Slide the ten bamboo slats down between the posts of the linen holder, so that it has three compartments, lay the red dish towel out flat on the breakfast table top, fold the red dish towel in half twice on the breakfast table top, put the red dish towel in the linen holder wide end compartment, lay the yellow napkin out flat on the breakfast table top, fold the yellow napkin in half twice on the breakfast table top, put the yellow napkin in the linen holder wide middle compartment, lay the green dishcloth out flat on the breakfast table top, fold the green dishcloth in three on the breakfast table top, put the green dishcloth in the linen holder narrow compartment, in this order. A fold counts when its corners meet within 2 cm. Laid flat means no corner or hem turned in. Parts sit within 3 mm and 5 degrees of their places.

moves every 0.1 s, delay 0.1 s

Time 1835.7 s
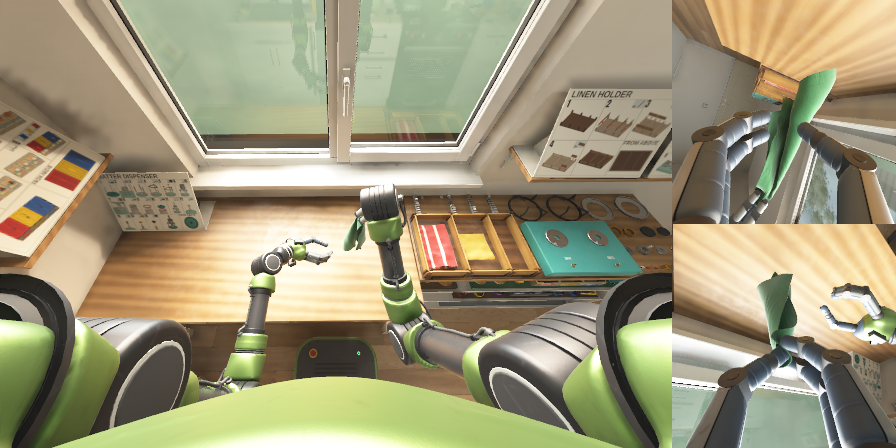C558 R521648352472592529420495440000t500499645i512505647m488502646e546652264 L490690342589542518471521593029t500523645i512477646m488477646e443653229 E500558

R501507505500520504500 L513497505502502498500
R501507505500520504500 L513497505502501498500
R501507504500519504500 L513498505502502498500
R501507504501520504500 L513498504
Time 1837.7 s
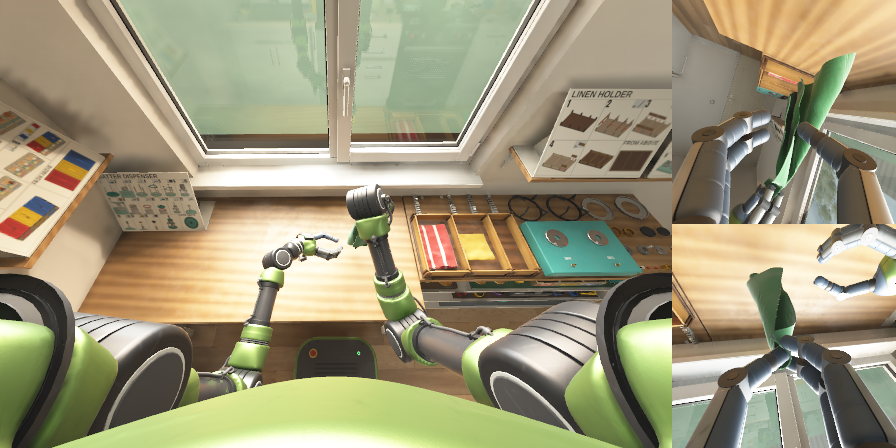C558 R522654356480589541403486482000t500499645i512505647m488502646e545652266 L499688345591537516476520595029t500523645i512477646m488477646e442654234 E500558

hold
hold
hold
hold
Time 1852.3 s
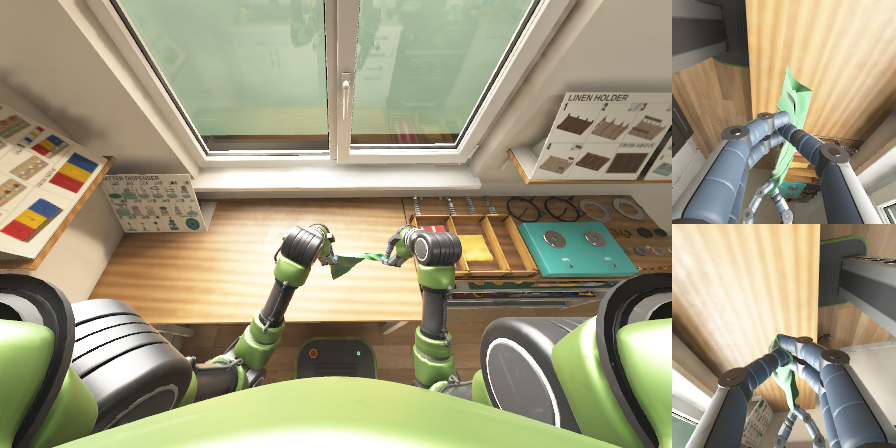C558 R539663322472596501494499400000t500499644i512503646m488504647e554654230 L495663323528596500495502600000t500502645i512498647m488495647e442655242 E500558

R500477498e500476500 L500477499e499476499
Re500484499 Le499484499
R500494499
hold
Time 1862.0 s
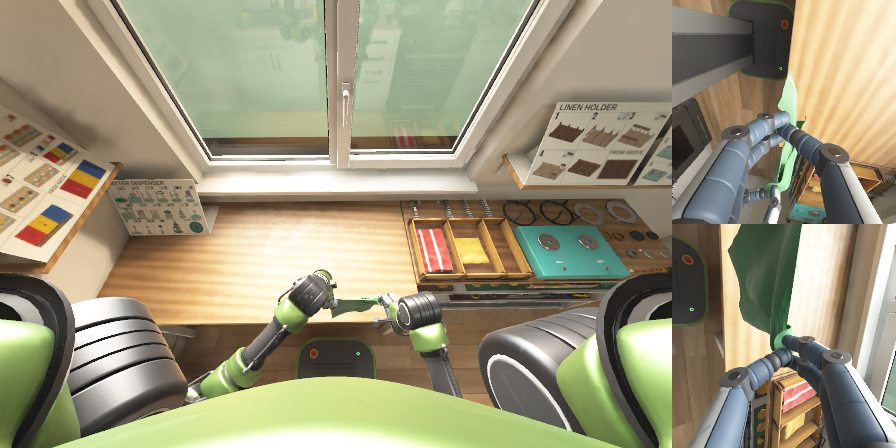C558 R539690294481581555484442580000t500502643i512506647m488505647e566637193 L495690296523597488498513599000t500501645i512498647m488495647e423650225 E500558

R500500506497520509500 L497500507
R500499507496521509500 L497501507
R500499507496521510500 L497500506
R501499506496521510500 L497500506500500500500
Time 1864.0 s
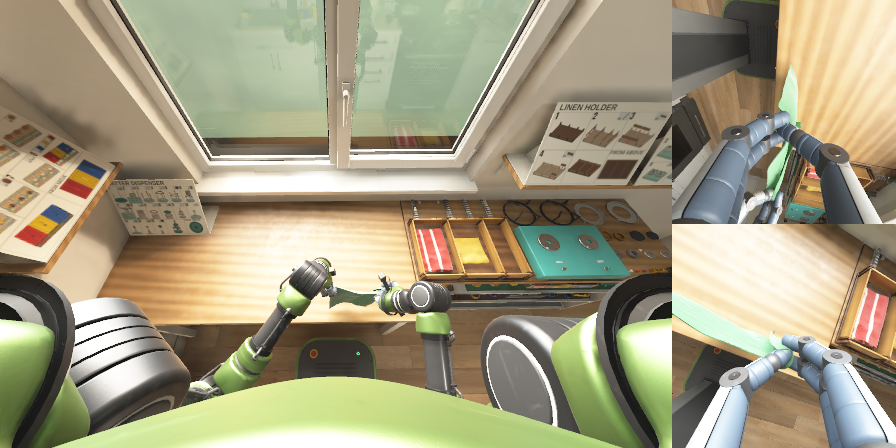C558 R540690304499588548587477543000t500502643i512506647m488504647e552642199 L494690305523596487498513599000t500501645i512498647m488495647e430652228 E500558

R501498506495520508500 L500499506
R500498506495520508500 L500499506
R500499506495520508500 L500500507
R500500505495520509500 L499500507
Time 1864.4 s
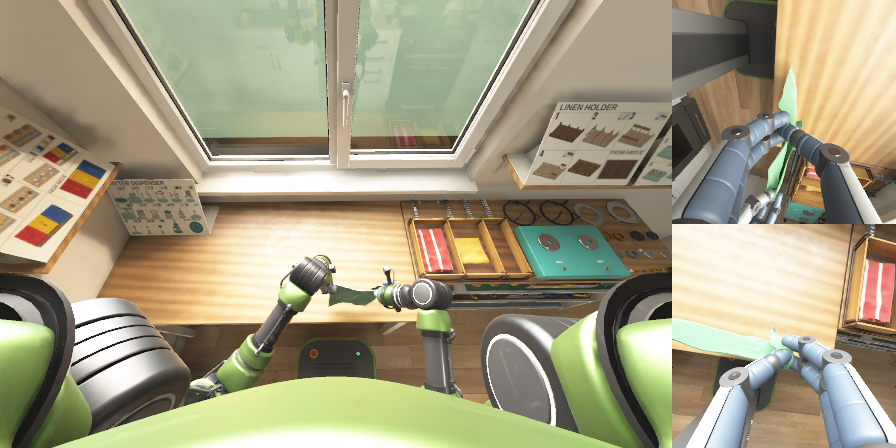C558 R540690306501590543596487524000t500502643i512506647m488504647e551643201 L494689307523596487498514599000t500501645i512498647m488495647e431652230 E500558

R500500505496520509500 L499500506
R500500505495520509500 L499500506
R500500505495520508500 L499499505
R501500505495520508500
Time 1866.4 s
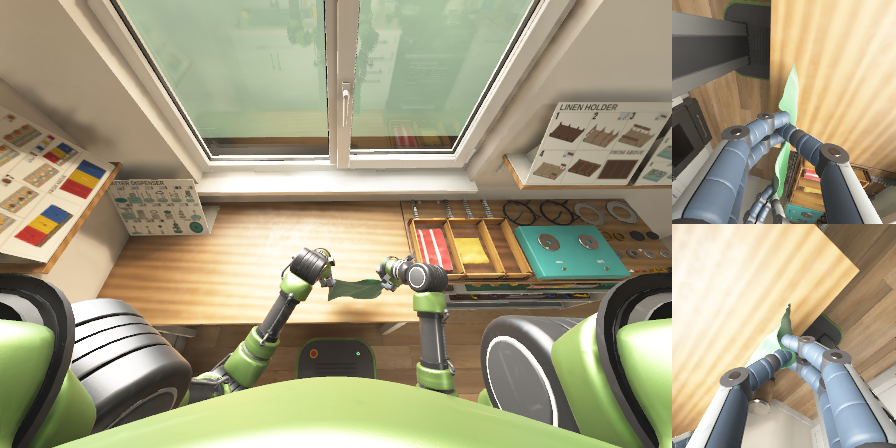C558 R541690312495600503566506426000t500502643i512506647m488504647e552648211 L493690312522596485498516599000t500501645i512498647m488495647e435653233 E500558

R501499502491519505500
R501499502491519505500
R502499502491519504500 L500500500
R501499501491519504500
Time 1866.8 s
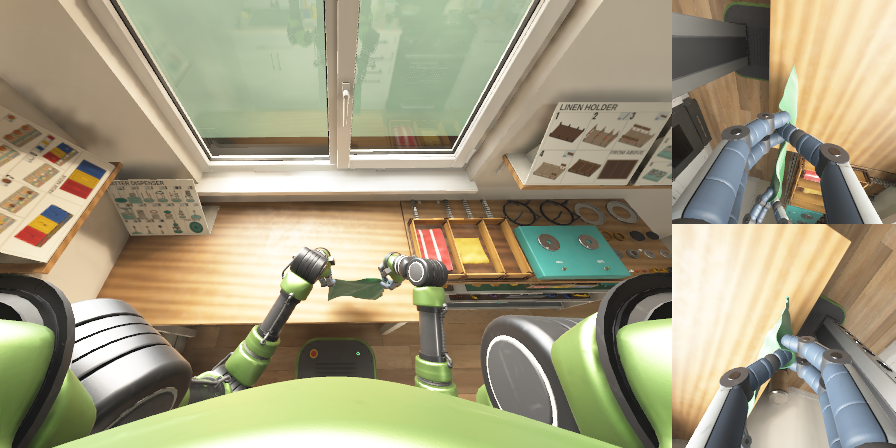C558 R541690312489599495550501413000t500502643i512506647m488504647e552649215 L493690313522596485498516599000t500501645i512498647m488495647e436653234 E500558

R501499501493516504500 L499499500
R500499500494513503500
R500500500496508502500
R500500499
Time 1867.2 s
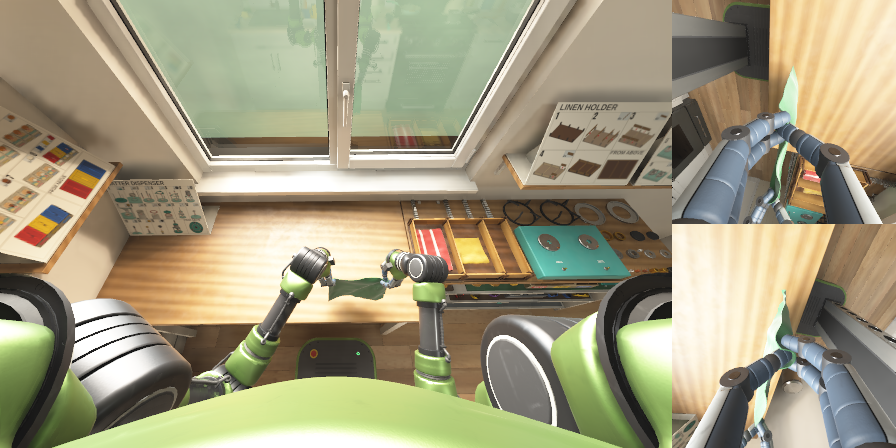C558 R541690313484598490535496407000t500502643i512506647m488504647e552650217 L493690313522596485498516599000t500501645i512498647m488495647e436653234 E500558

hold
R500499499500501500500
hold
hold
hold
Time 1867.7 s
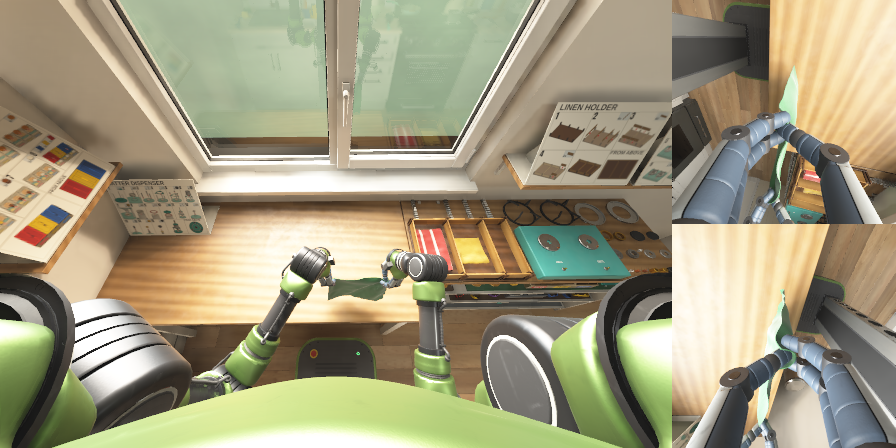C558 R541690313483598488532494405000t500502643i512506647m488504647e552650218 L493690313522596485498516599000t500501645i512498647m488495647e436653234 E500558

hold
hold
hold
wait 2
B497500500
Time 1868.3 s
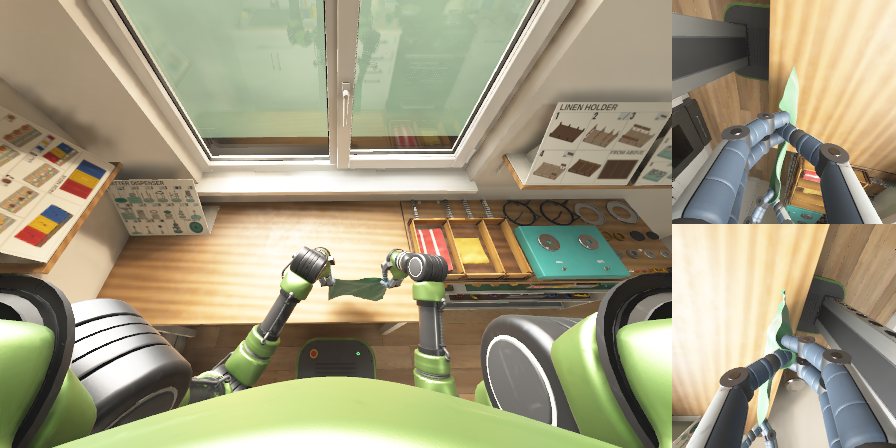C558 R541690313483598488532494405000t500502643i512506647m488504647e552650218 L493690313522596485498516599000t500501645i512498647m488495647e436653234 E500558

B486500500
B470500500
L499498495500500500500 B455500500
B446500501
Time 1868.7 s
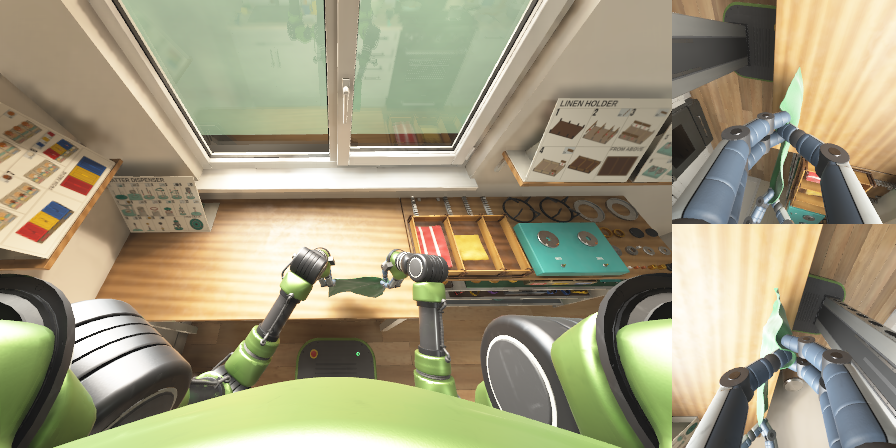C558 R541690310483598488532494405000t500502643i512506647m488504647e552650216 L493690311522596484498517599000t500501645i512498647m488495647e436653231 E500558

B444501501
B449501500
L500501504 B460500500
B475500500
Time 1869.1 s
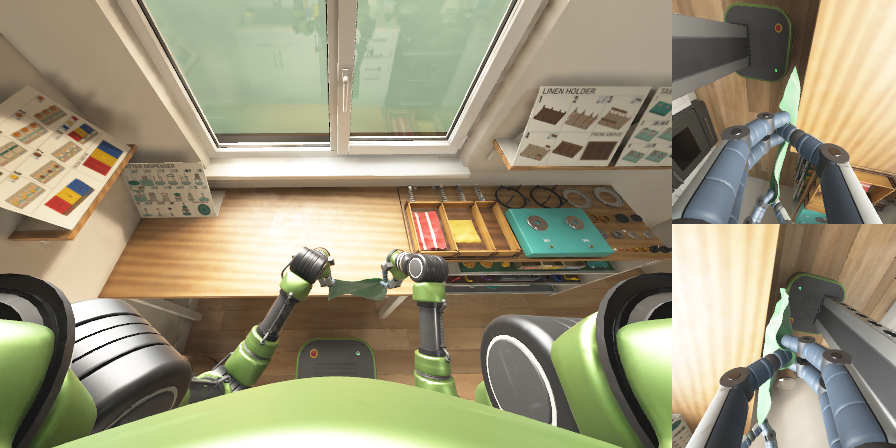C557 R541689314483598489532495405000t500502643i512506647m488504647e552650223 L493689314522597485498515599000t500501645i512498647m488495647e436654239 E500558

hold
hold
hold
hold
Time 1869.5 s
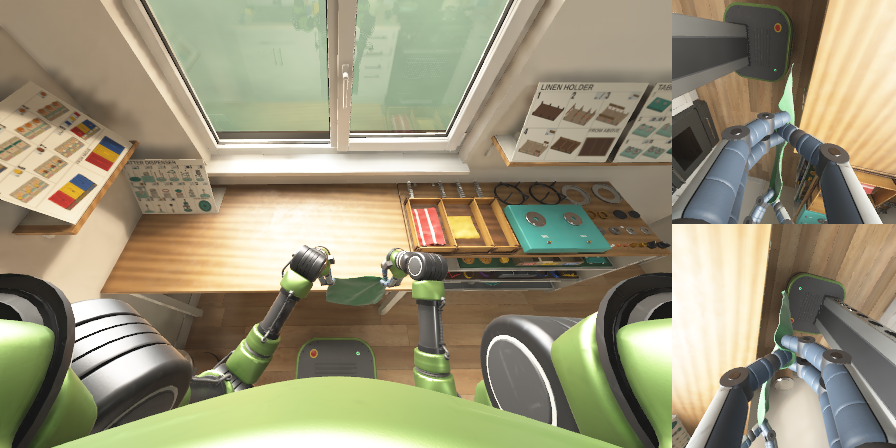C558 R541690313483598488532494405000t500502643i512506647m488504647e552650218 L493690313522596484498516599000t500501645i512498647m488495647e436654234 E500558

hold
hold
hold
hold
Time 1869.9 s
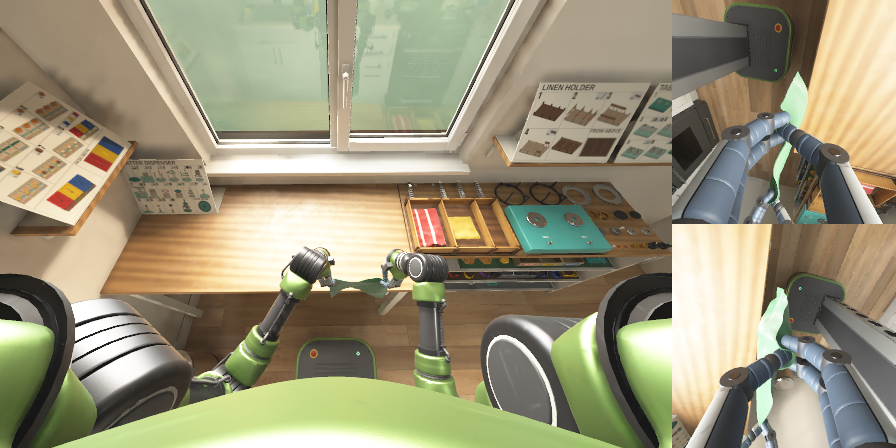C558 R541690313483598489532494405000t500502643i512506647m488504647e552650218 L493689313522596485498516599000t500501645i512498647m488495647e436653234 E500558

hold
hold
hold
hold
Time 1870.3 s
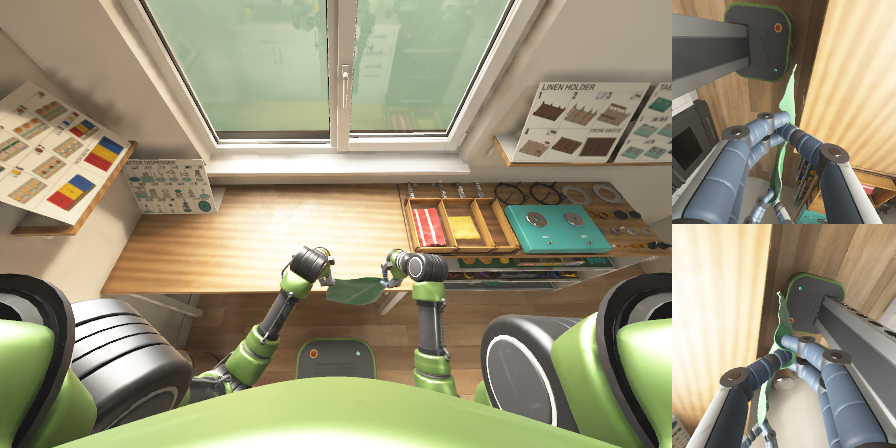C558 R541690313483598488532494405000t500502643i512506647m488504647e552650217 L493690313522596484498516599000t500501645i512498647m488495647e436653233 E500558

hold
hold
hold
hold
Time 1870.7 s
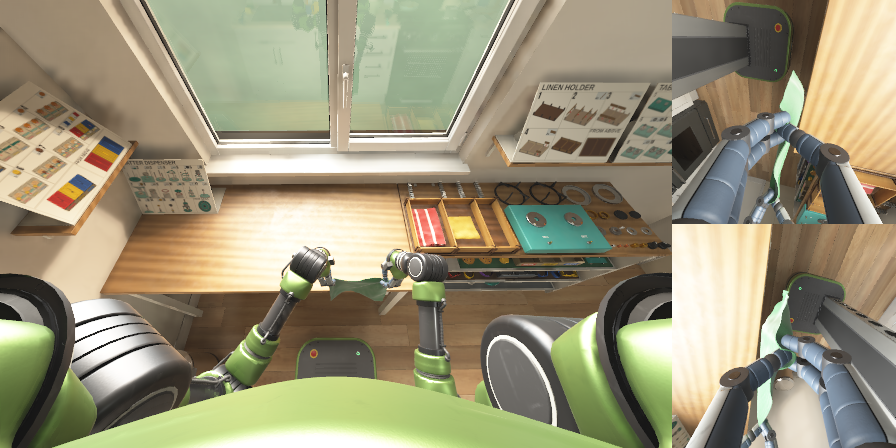C558 R541690313483598488532494405000t500502643i512506647m488504647e552650218 L493690313522596485498516599000t500501645i512498647m488495647e436653234 E500558

hold
R500504499e500504500 L500504499e500504500
R500509499e500510500 L500509499e500510500
R500517499e500518500 L500517499e500518500
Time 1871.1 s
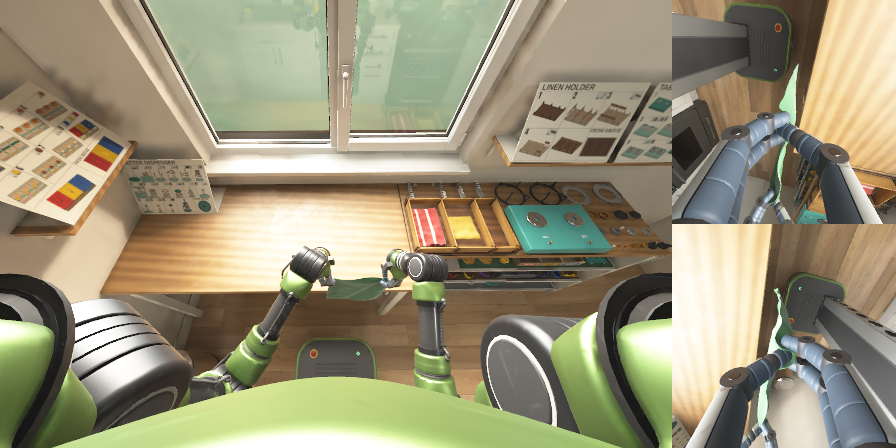C558 R541690313483598488532494405000t500502643i512506647m488504647e552650218 L493690313522596485498516599000t500501645i512498647m488495647e436653234 E500558

R500524499e500524500 L500524499e500524500
R500531499e500527499 L500531499e500527499
R500534499e500528499 L500534499e499528499
R500533499e500528499 L499533499e499528499
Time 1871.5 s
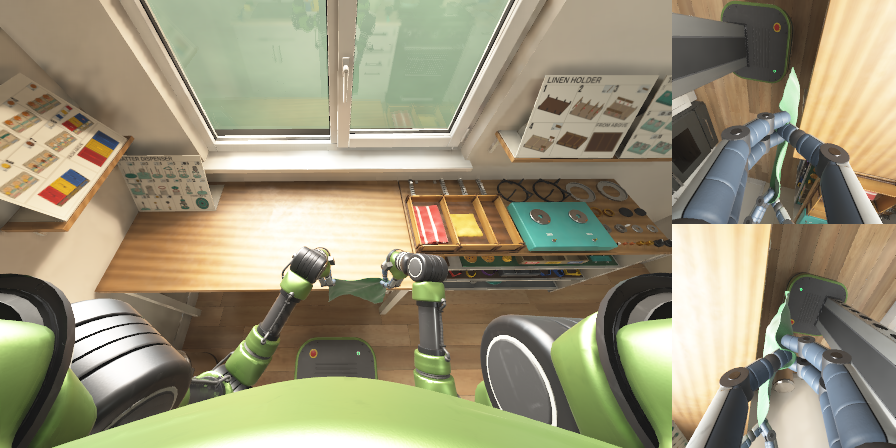C558 R541691313483598488532494405000t500502643i512506647m488504647e552649218 L493690313522596485498516599000t500501645i512498647m488495647e436652234 E500558

R500530499e500528500 L499530499e500528499
R499529499e500528500 L500529499e500528500
R499527499e500528500 L500527499e500528500
R500527499e500528500 L500527500e500528500
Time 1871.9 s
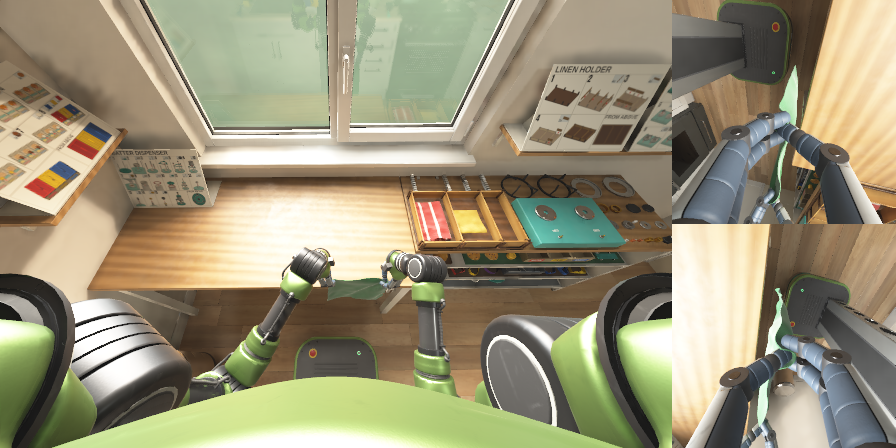C558 R541692313483598488532494405000t500502643i512506647m488504647e552649218 L493691313522596484498516599000t500501645i512498647m488495647e436652233 E500558

R500526499e500528500 L500526500e500528500
R500527499e500528500 L500527500e500528500
R500527499e500528500 L500527499e500528500
R500527499e500528500 L500527499e500528500
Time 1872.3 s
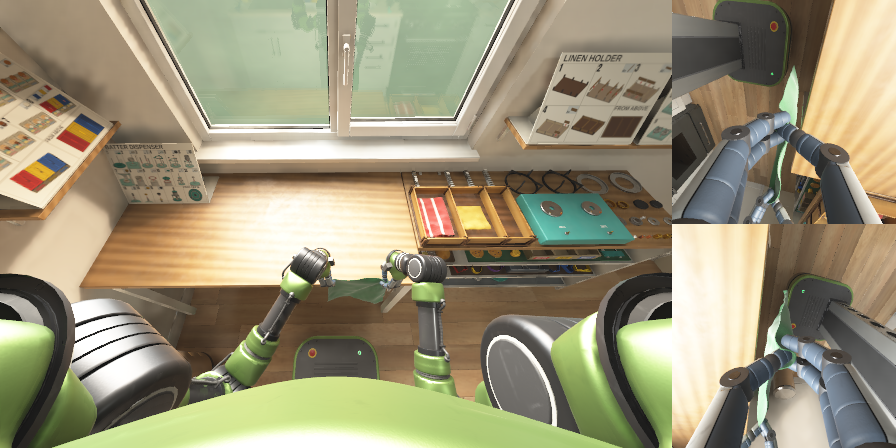C558 R541692313483598488532494405000t500502643i512506647m488504647e552649217 L493691313522596485498516599000t500501645i512498647m488495647e436652233 E500558

R500527500e500528500 L500527499e500528500
R500527500e500528500 L500527499e500528500
R500527500e500528501 L500527499e500528500
R500527499e500528500 L500527499e500528500
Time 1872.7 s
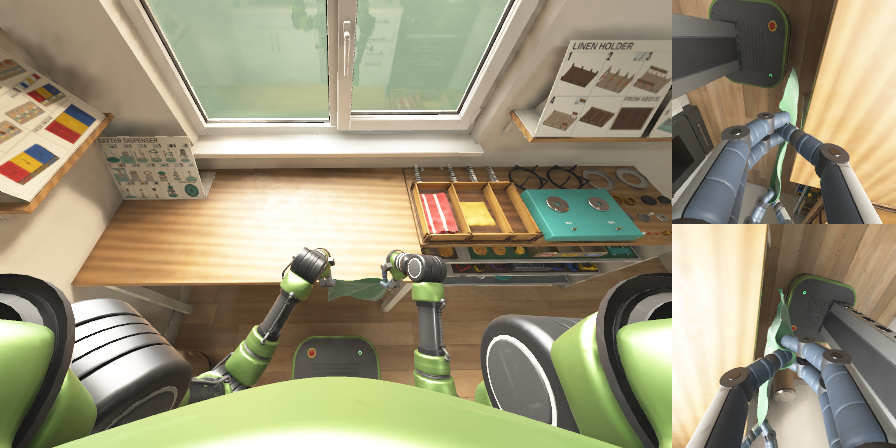C558 R541692313483598488532494405000t500502643i512506647m488504647e552649218 L493691313522596485498516599000t500501645i512498647m488495647e436652233 E500558

R500525499e500528500 L500525499e500528500
R500520499e500528501 L499520499e501528501
R500513499e500520501 L499513500e501520501
hold
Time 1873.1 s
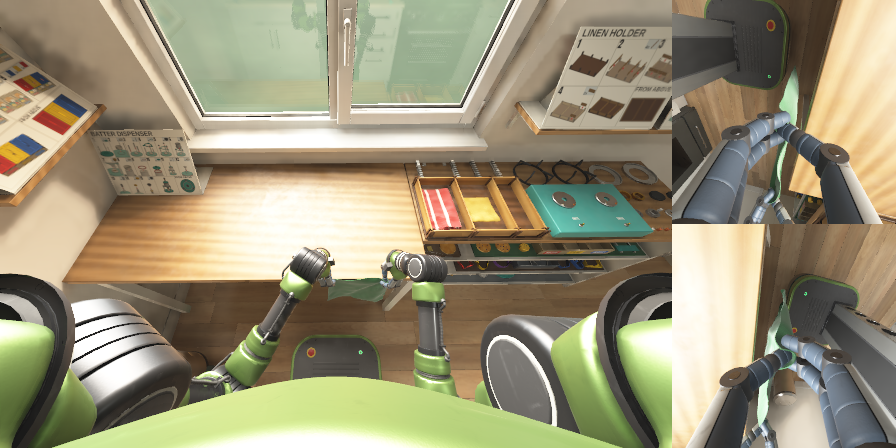C558 R541691313483598488532494405000t500502643i512506647m488504647e552649218 L493690313522596485498516599000t500501645i512498647m488495647e436652233 E500558

L500502500
hold
hold
hold
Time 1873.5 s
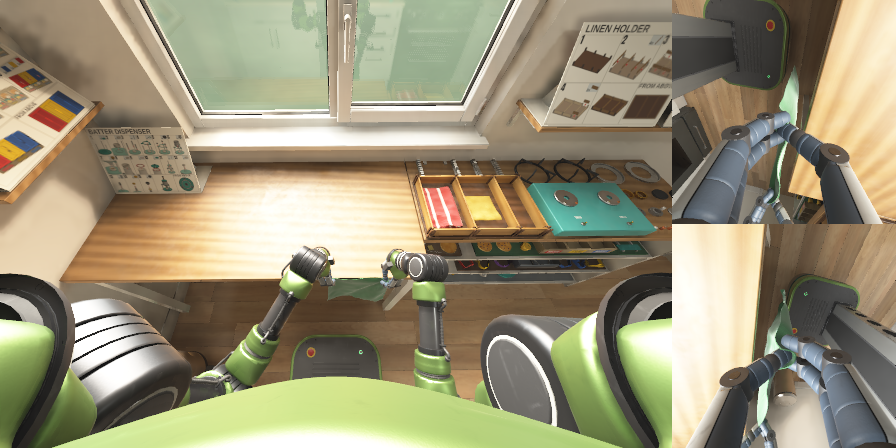C558 R542690313483598488532494405000t500502643i512506647m488504647e552650218 L493689313522596485498516599000t500501645i512498647m488495647e436653234 E500558

L500500499
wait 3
L500500499
R503501500499501500500 L503501499
R507504501498501501500 L507503500499501500500
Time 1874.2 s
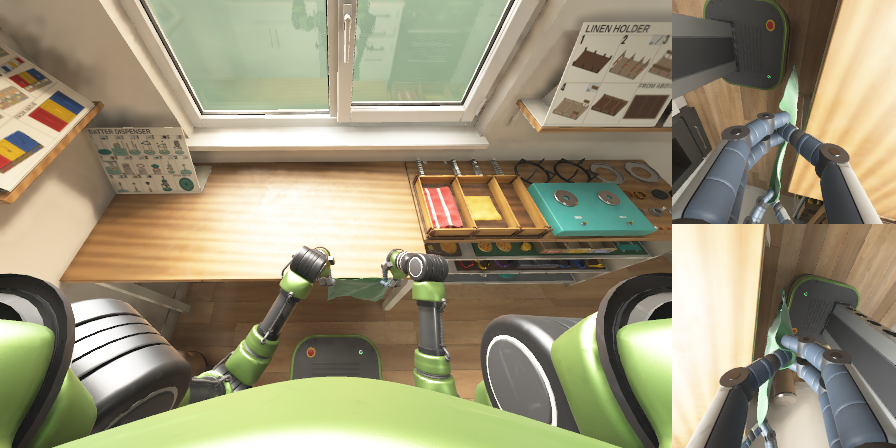C558 R542690313483598488532494405000t500502643i512506647m488504647e552650218 L493690313522596485498516599000t500501645i512498647m488495647e436653234 E500558

R511507502496502501500 L511506501498502500500
R514509503494502502500 L514509502497503500500
R514511505493503502500 L514511504496504500500
R512512507493503502500 L512512506496504500500
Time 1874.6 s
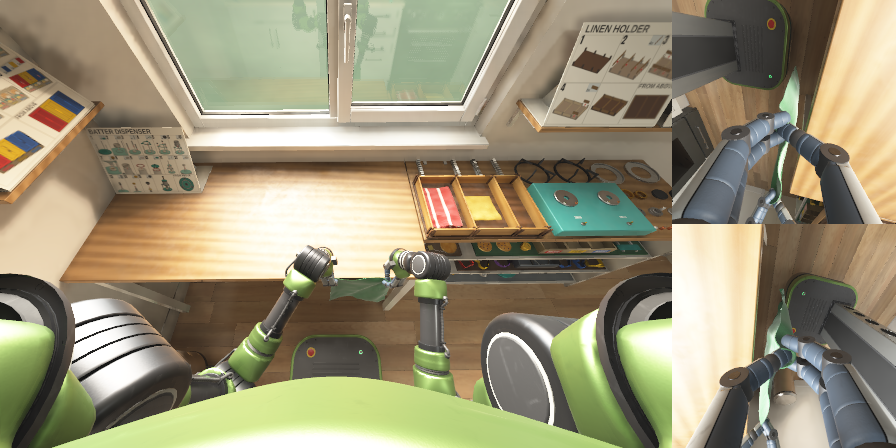C558 R544692313482597485530491405000t500502643i512506647m488504647e551651220 L496691313521596483500518598000t500501645i512498647m488495647e437654236 E500558

R508514508493503501500 L508513507496503500500
R505515508494503500500 L505515508497502500500
R502516509495503499500 L503517508497501500500
R500517509496503499500 L501518510497501501500
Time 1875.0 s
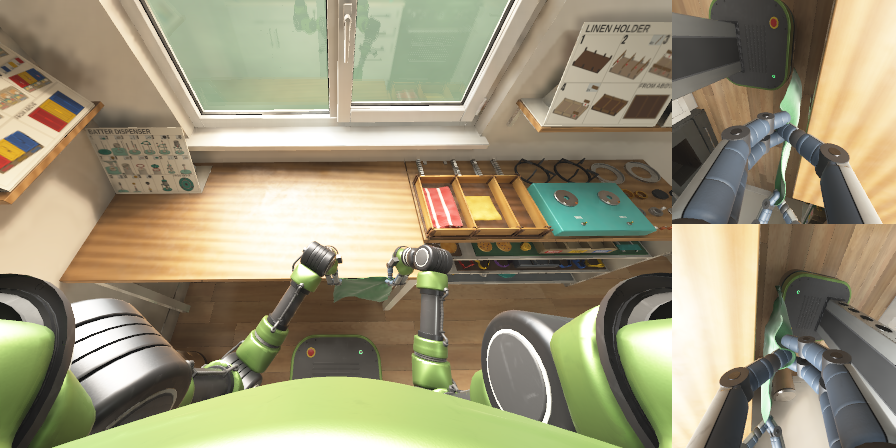C558 R547696316480595478528484405000t500502643i512506647m488504647e551652226 L499695315520595477503522597000t500501645i512498647m488495647e440654240 E500558

R500516511496503499500 L501518512497501501500
R500515513496503498500 L501516514497501501500
R500512515 L501512516
R499509517498501498500 L500509517498500501500
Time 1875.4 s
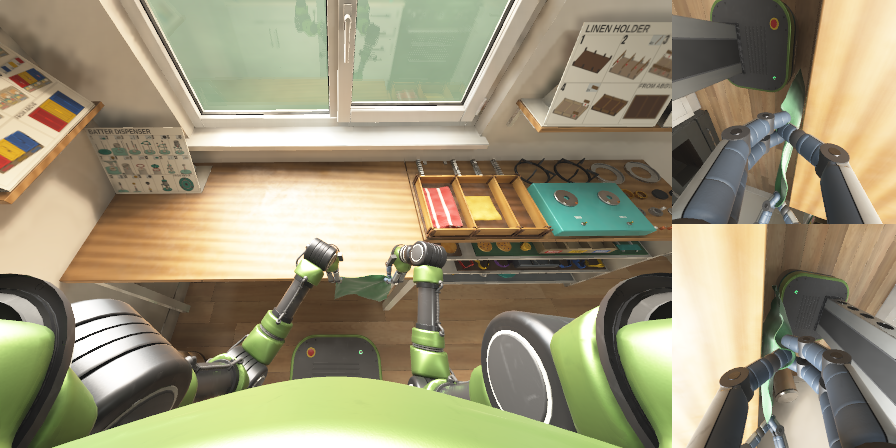C558 R548701319480595474525479405000t500502643i512506647m488504647e552653231 L499701319519595474504526597000t500501645i512498647m488495647e442654244 E500558

R500507520498500499500 L500506520498500501500
R500504523 L500505523498500501500
R500503526499500499500 L500503526
R500502528499500499500 L500503528499501501500
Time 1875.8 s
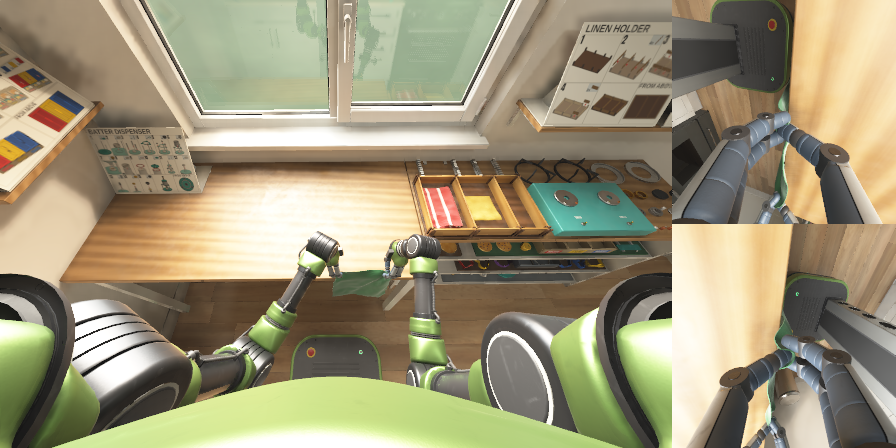C558 R548704325481594472524477406000t500502643i512506647m488504647e553654239 L499704325518594471504528596000t500501645i512498647m488495647e446654250 E500558

R500501528499500499500 L500502529499501501500
R499501529 L501502529499500501500
R499502529499500499500 L501501529499500501500
R500502529 L501501529
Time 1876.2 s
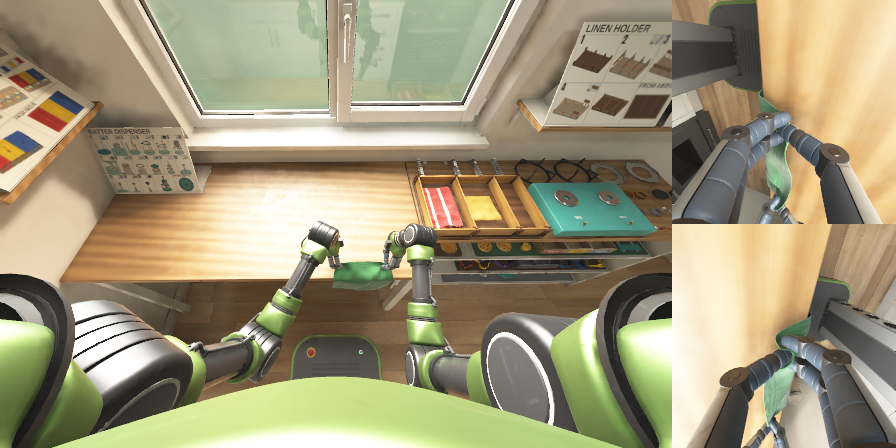C558 R548705334482594470524475406000t500502643i512506647m488504647e554654248 L500705334517594470505530595000t500501645i512498647m488495647e450653258 E500558

R500501529 L500501529
R500500530 L500502529
R500499530 L500501530500500500500
R501499531500500499500 L500501531500500501500
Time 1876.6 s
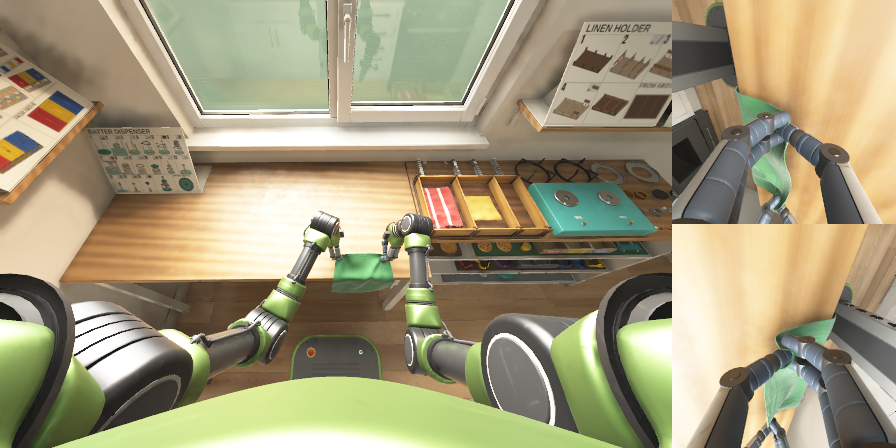C558 R547706343483594470524474406000t500502643i512506647m488504647e555654257 L500705343517594469504531595000t500501645i512498647m488495647e453652266 E500558

R501499531499500499500 L500500531
R501500531 L499500532500500501500
R500500530 L499500531
R499500528 L498500530
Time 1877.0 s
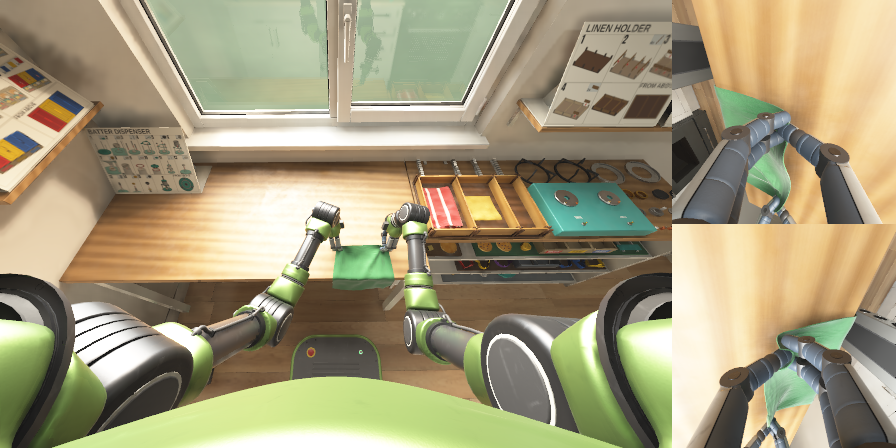C558 R548706353484594469524473407000t500502643i512506647m488504647e555652268 L500706353516593468504532595000t500501645i512498647m488495647e456649275 E500558

R499500527 L499500528499500500500
R499500526500500499500 L499500526
R499501525 L499500525
R498501524 L499501524
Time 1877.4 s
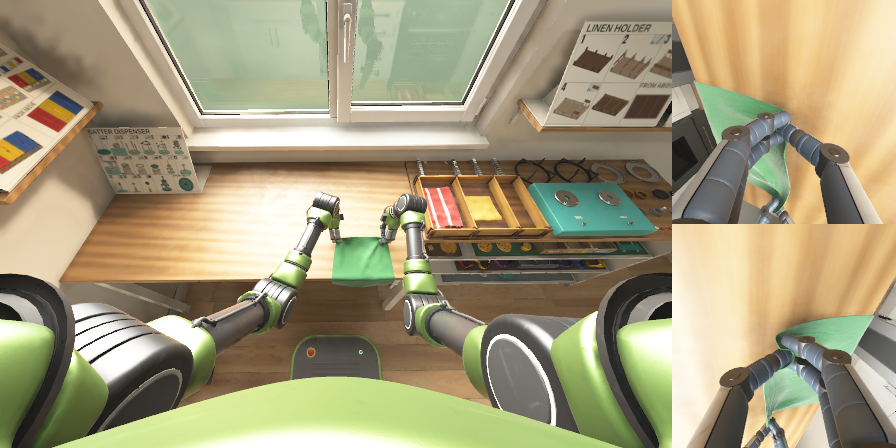C558 R548706362484593468524472407000t500502643i512506647m488503647e556649277 L500706363516593467504532594000t500501645i512498647m488495647e458645284 E500558

R498502523 L499501523
R499502522500500500500 L500501523
R500502522 L500500520500500501500
R500501522 L501500519
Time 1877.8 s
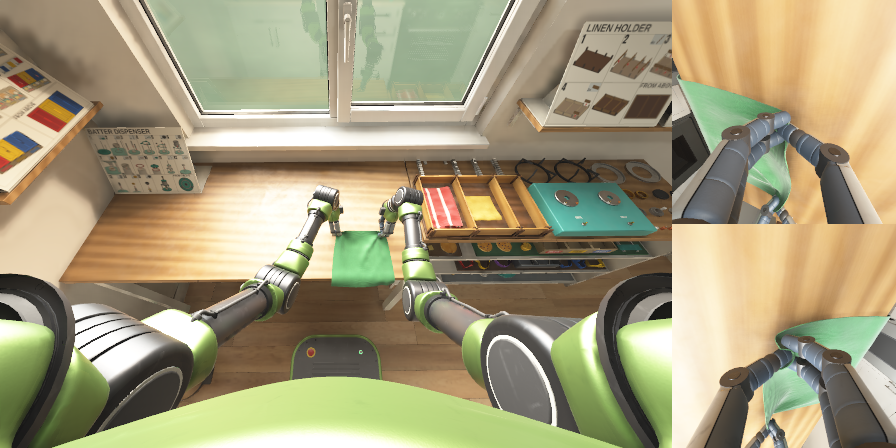C558 R547707370484593468524472407000t500502643i512506647m488503647e556646285 L500707370516593467504533594000t500501645i512498647m488495647e460640291 E500558

R500501520499501500500 L501499518
R500500518 L501499518500500500500
R500500517 L500500517
R500500516 L500501516
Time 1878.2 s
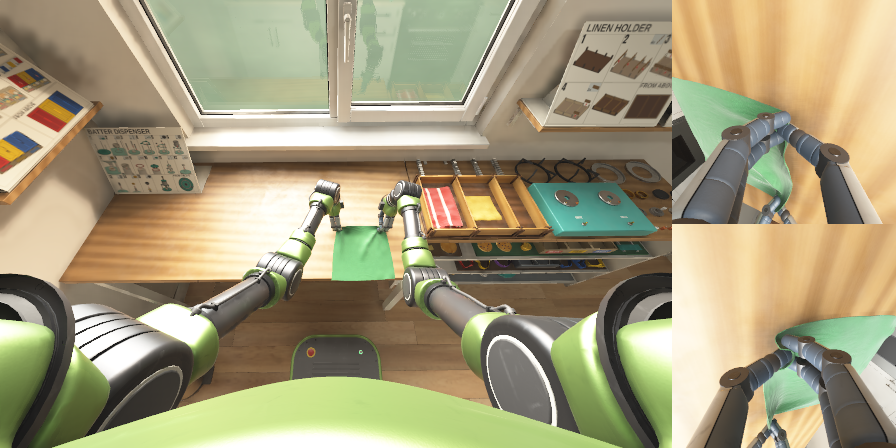C558 R547708376484593467523471407000t500502643i512506647m488503647e556642292 L500707376515593467504533594000t500501645i512498647m488495647e462636298 E500558

R500500514 L499501514
R500499511 L499500510500500500500
hold
R500499502
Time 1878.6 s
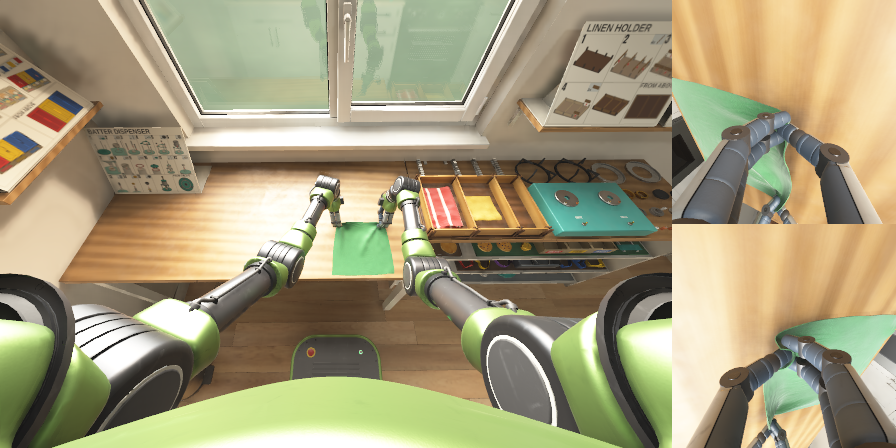C558 R548708381484593467523471407000t500502643i512506647m488503647e556638297 L500708381515593466504534594000t500501645i512498647m488495647e463631303 E500558

R500499500500500500500
hold
hold
hold
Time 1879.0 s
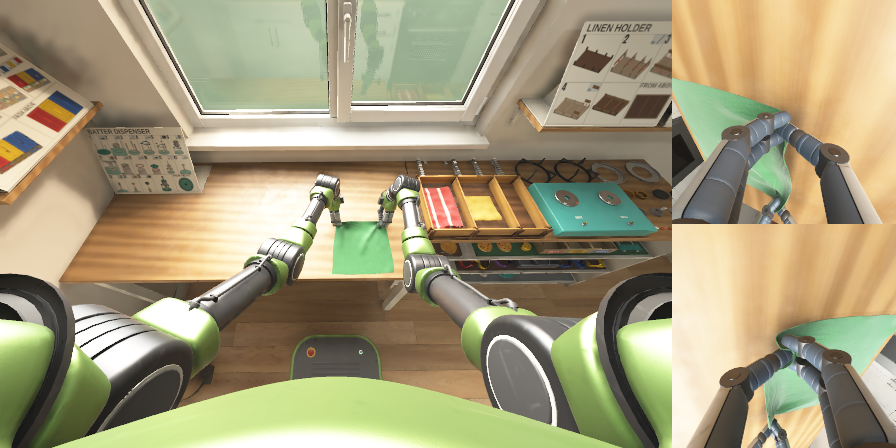C558 R548708382484593467523471407000t500502643i512506647m488503647e556638299 L500708382515593466504534594000t500501645i512498647m488495647e463630304 E500558

R501499500 L498500500
R503500501 L497500501
R504500501 L496499502
R504500502 L496499502
R504498502 L495499502
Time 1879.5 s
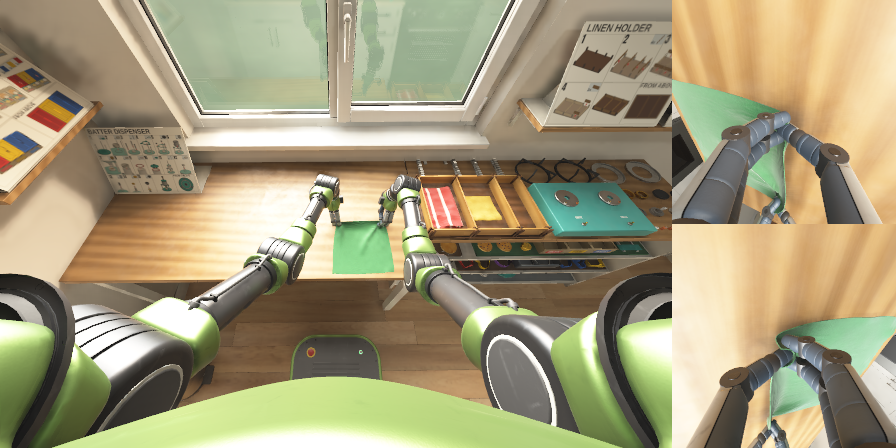C558 R549708383484593466523471407000t500502643i512506647m488503647e557637299 L499708382515593466504534594000t500501645i512498647m488495647e463630305 E500558

R504498502 L495499501
L495499501
hold
hold
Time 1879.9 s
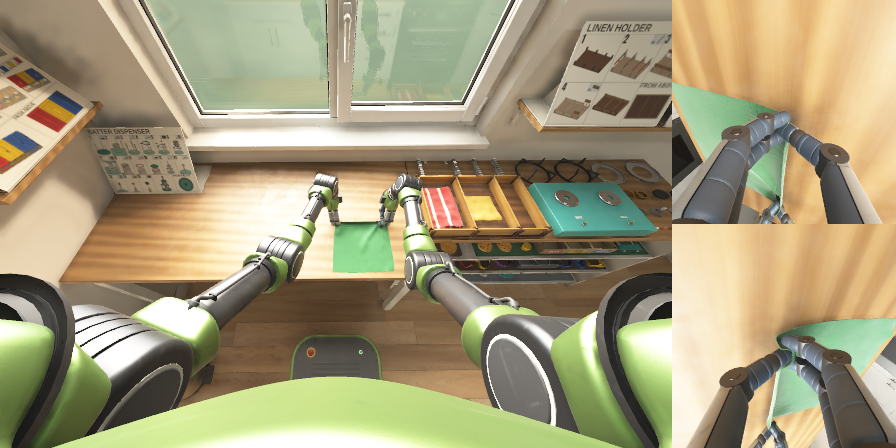C558 R550708383484593467523471407000t500502643i512506647m488504647e557636300 L498708383515593466504534594000t500501645i512498647m488495647e463629305 E500558

hold
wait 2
R501498499502500500500t500522485i500477487m500478487 L499498499502500500500t500475483i500521487m500521487
R501497499504500500500t500506494i500491493m500493493 L499498500504500500500t500491492i500506494m500507494
R501498500507500500500t500482502i500512499m500514499 L499498501507499500500t500516500i500486499m500487499
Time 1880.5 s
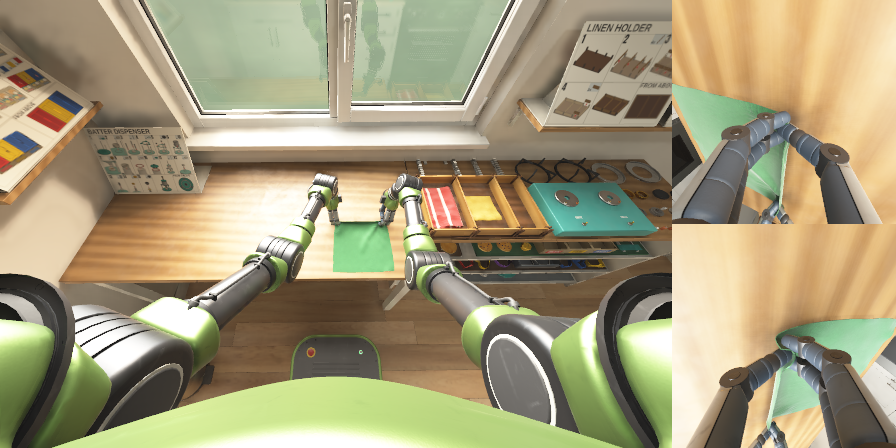C558 R550708384484593467523472407000t500502643i512506647m488504647e557636300 L498708383515593467504533594000t500501645i512498647m488495647e463629305 E500558

R501498501509500499500t500472503i500516500m500521500 L499498502509498500500t500524501i500480500m500480500
R501498502511500499500t500469504i500521501m500525501 L499498502511498500500t500525502i500479501m500477500
R500498503513500499500t500479501i500516500 L500497502512498500500t500519501i500481501m500485501
R500498503514500500500t500492500i500509500m500507500 L499497502513498500500t500509500i500490500m500493500
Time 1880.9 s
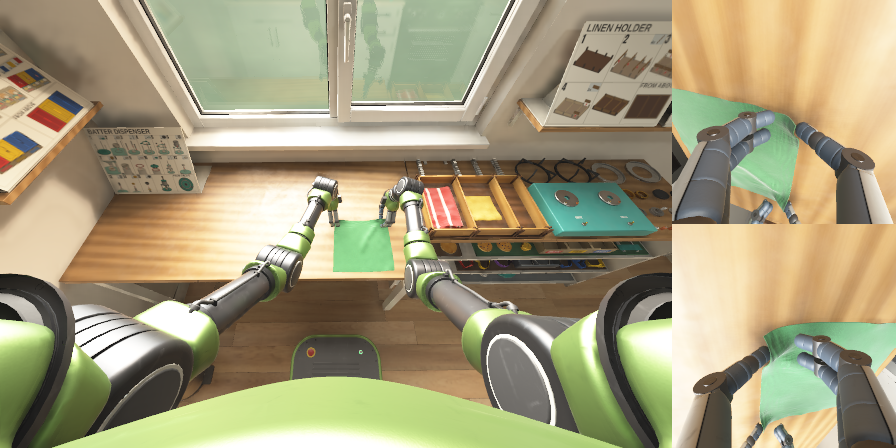C558 R550707385484596477523481405032t500474645i512523647m488525647e557639296 L498707385515596476503524597030t500524645i512479646m488475646e462633301 E500558

R500497503513500500500t500499500i500503500 L499497501513498500500t500503500i500495500m500499500
R499497502511500500500m500499500 L499497502511498500500i500499500
R499497502508500500500 L500497501508499500500
R499497502505500500500 L500497501505499500500
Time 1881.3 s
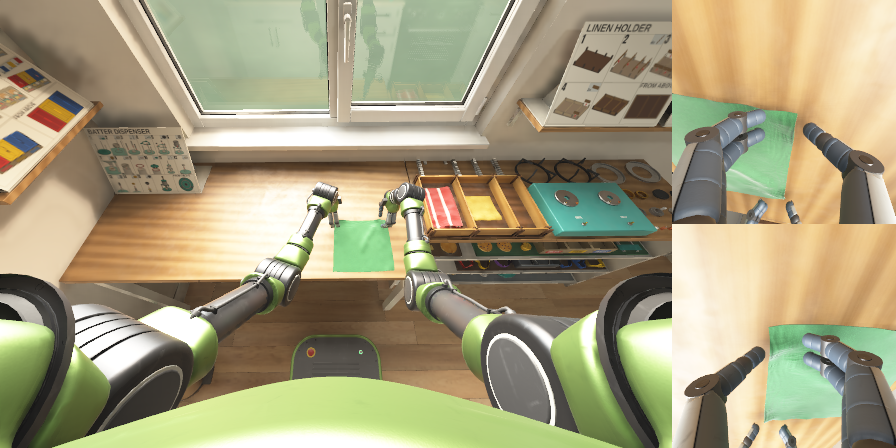C558 R550707386484598490523494403041t500471645i512528647m488528646e557643289 L498707386515598489500511599041t500530645i512472646m488472646e460639294 E500558

R500498502503500500500 L500497501
R500498504502500500500 L499498503502500500500
R501498505502500500500 L498497506502500500500
R500497507502500500500 L498497508502500500500
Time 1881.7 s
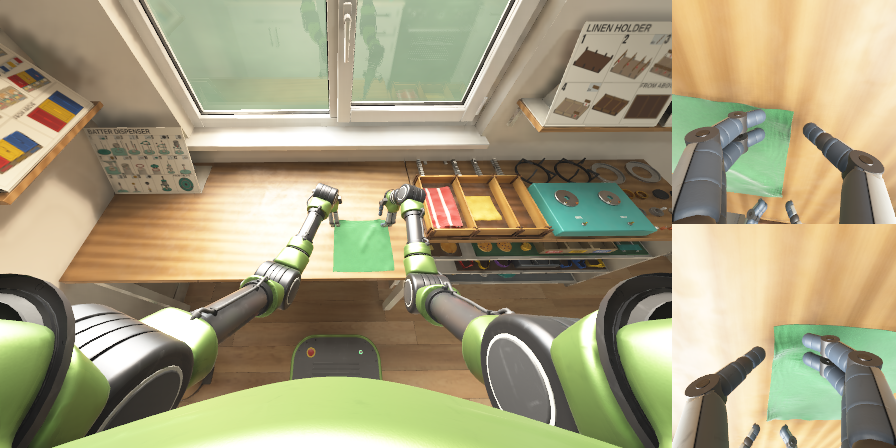C558 R550707388484599493523497403040t500471645i512528647m488528646e557644288 L498706387515599493500507600041t500530645i512472646m488472646e460640292 E500558

R500496508502500500500 L499496508502500500500
R500491507503500500500 L501493507503499500500
R500486506504500500500 L502488506505499500500
R500481504505500500500 L502482504505499500500
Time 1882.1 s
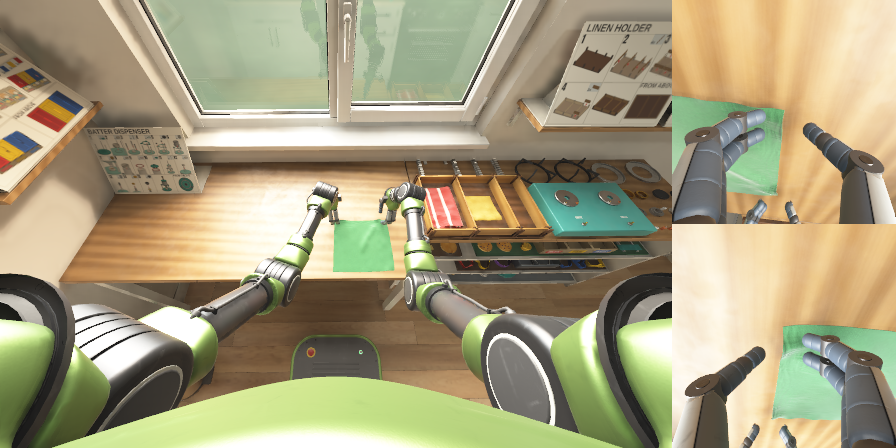C558 R550705390484599496523499403040t500471645i512528647m488528646e557643289 L498705390515599495499505600041t500530645i512472646m488472646e460639293 E500558

R500478501506500500500 L501478501506499500500
R499475496506499499500 L500475496506499500500
R499473491507498499500 L500474490506499501500
R498471485507498499500 L501472484507499501500
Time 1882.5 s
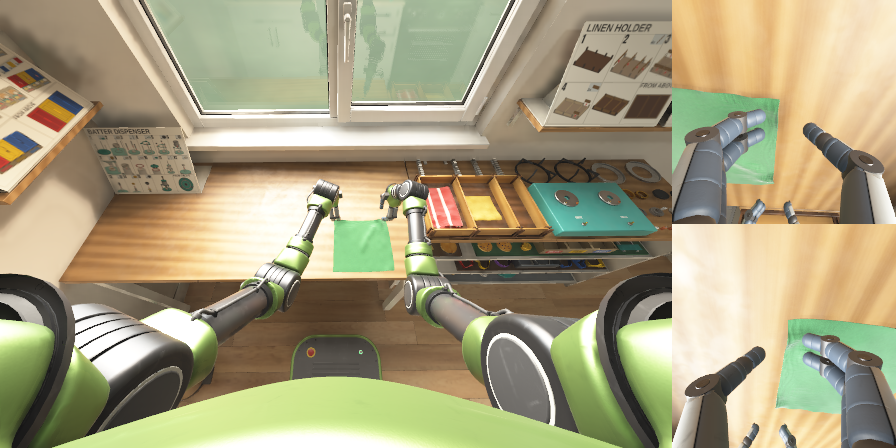C558 R551698391484599502524505403040t500471645i512528647m488528646e557645287 L498698390515599502498498600041t500530645i512472646m488472646e460640291 E500558

R497472480507498499500 L501472480507499501500
R498474479506498499500 L501475479506500501500
R498479481505498499500 L500479481504500501500
R499486487 L500486487
